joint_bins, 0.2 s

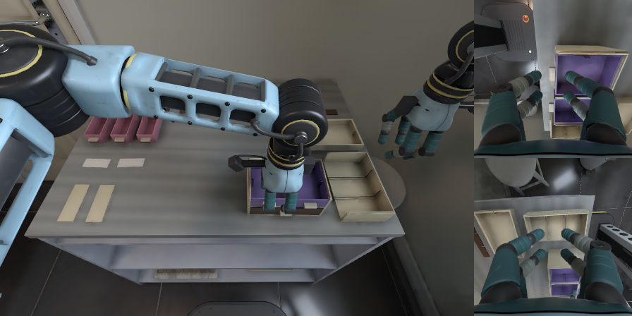R joints 83 73 -71 109 -88 102 38, 435 -338 167, 0 1 -100, -100 4 1, 24, tips 19 -20 131, 19 20 131, -19 20 131, -19 -20 131. L joints 102 3 -99 100 -79 80 94, 346 -79 116, 0 0 -100, 100 -1 0, 34, tips 19 25 131, 19 -25 131, -19 -25 131, -19 25 131. Torso joints 631. Base. Head 0 53. Camera 128 -2 533, 60 0 -80, 0 -100 0

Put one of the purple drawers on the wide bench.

128 128 128 128 128 128 128 55 128 128 128 128 128 128 128 128 128 128 128 128 127 128 126 128 126 126 128 77 128 128 128 128 128 128 128 128 128 128 128 128 128 128 128 128 128 128
